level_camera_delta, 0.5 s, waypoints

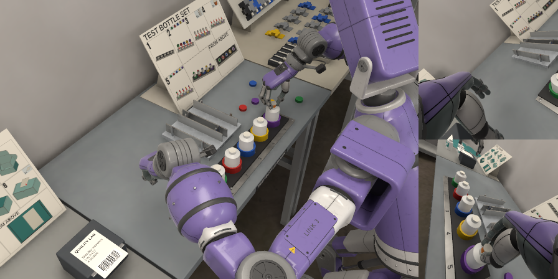R 203 830 1025, 0 100 0, -97 0 -24, 11, tips 15 34 124, 24 60 126, 6 61 125, -10 43 57. L -119 771 635, 0 100 0, 63 0 -78, 80, tips 15 1 124, 24 -94 126, 6 -94 125, -10 -40 66. Base. Camera 922, -1 70 72, 100 1 0

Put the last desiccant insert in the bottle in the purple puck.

R500502500500500500506t500497500i500503500m500503500r500500499 L500500500500500500499t500500500i500501500m500500500r500500500 B500500500
